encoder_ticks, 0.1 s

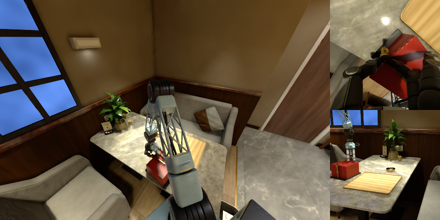R joints 21 47 8 119 -19 16 128, 595 -133 161, 0 0 -100, -56 -83 0, 15, tips 0 -21 175, 30 108 170, 0 18 176, -30 108 170. Torso joints 668. Base. Camera 11 151 1090, 67 -50 -55, -60 -80 0
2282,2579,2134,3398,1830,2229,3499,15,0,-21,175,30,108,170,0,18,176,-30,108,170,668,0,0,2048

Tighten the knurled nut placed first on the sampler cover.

2280,2580,2132,3393,1828,2230,3498,0,0,-2,166,30,107,170,0,-11,164,-30,105,172,668,0,0,2048
